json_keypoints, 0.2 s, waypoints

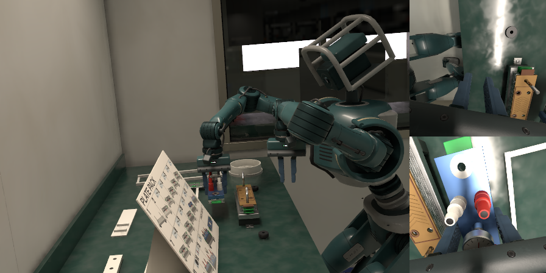R 484 -36 857, 0 0 -100, 100 1 0, 52. L 262 124 936, 0 0 -100, 97 -23 0, 22. Base. Camera 461 1409 1365, 3 -98 -21, -100 -1 -8
{"right": {"points": [484.1, -35.6, 976.6, 448.3, -36.0, 856.6, 520.1, -35.2, 856.6]}, "left": {"points": [261.8, 124.2, 1055.5, 281.9, 119.4, 935.5, 241.5, 129.2, 935.6]}, "base": [0.0, 0.0, 0.000]}

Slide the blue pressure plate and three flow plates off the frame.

{"right": {"points": [484.3, -34.9, 942.0, 453.4, -35.4, 822.0, 515.3, -34.7, 822.1]}, "left": {"points": [261.2, 124.8, 1055.8, 281.4, 119.9, 935.8, 241.0, 129.6, 935.8]}, "base": [-0.5, -0.3, 0.000]}
